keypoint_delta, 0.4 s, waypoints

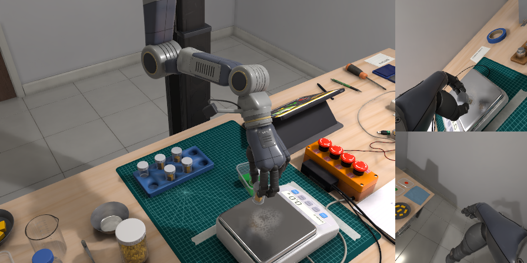R -607 283 867, 0 100 0, -83 0 -55, 96, tips 15 -12 123, 21 106 124, 4 106 125, -13 107 122, -28 104 102. L 130 604 588, 1 100 -2, -33 3 94, 24, tips 15 -28 124, 24 -66 125, 6 -68 125, -10 -42 56, -22 -42 51. Camera 1516, -1 61 79, 100 1 0

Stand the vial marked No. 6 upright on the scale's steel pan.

R500500500500500501500500501 L514513470507500485497501514t501486496i499507498m500507498r499500500l500500500
